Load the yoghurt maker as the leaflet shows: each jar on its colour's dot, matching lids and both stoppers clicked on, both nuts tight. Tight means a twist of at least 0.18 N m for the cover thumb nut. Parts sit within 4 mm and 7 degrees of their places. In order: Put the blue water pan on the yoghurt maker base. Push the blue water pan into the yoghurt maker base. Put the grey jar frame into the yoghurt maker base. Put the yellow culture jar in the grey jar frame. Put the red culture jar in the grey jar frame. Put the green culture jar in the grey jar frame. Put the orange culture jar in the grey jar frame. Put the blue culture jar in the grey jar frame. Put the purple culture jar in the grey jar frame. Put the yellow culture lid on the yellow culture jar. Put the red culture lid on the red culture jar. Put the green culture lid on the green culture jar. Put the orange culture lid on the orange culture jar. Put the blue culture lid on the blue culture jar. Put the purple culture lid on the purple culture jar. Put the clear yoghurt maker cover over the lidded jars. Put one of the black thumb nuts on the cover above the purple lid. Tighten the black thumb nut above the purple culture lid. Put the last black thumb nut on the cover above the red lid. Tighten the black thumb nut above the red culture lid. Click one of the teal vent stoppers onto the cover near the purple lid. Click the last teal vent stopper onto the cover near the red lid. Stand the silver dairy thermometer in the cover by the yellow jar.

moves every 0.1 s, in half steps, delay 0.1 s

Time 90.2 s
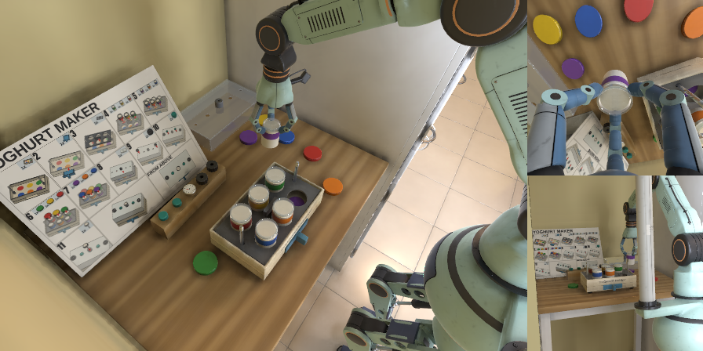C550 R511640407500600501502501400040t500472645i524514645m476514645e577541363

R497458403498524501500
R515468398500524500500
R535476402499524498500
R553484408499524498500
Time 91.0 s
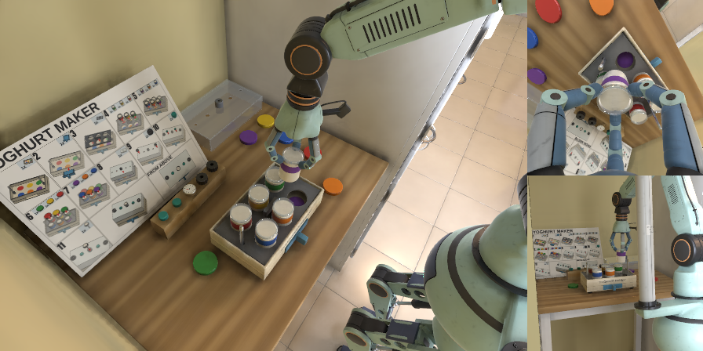C550 R524630369500600500468500405040t500472645i524514645m476514645e595524343

R513556491499506498500
R504542499
R500522500
hold
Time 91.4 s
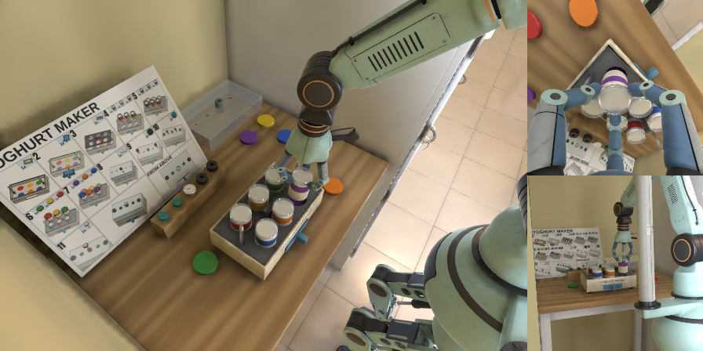C550 R529642366501600500464500407040t500472645i524514645m476514645e593525344

hold
hold
R499500498
R497504497502500496500
R498508494503500495500
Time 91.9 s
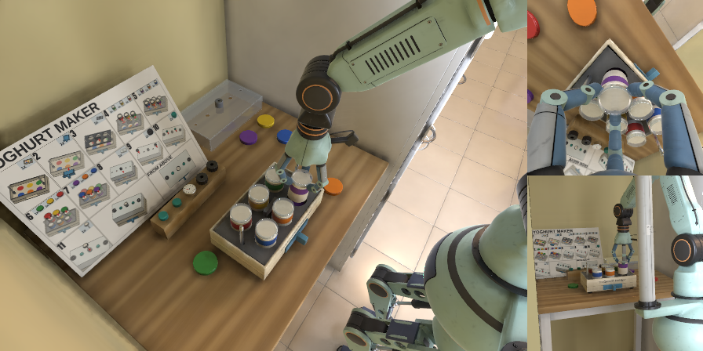C550 R528643365501600500464500407040t500472645i524514645m476514645e592525344

R496510495
R499510498
R500510500
R500510500
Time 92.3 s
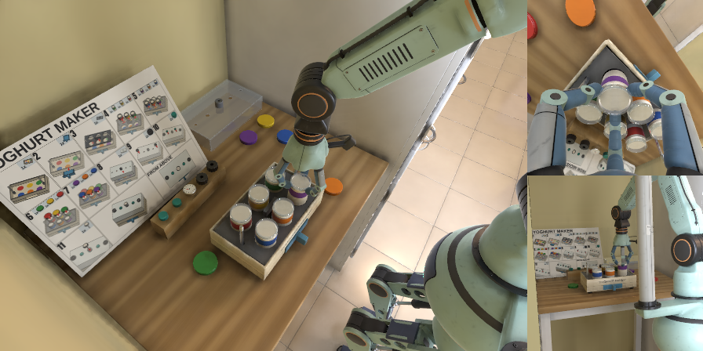C550 R528645365503600501464502407040t500472645i524514645m476514645e590526344

R500510500m535477475
R500510500
R500510500
R500510500
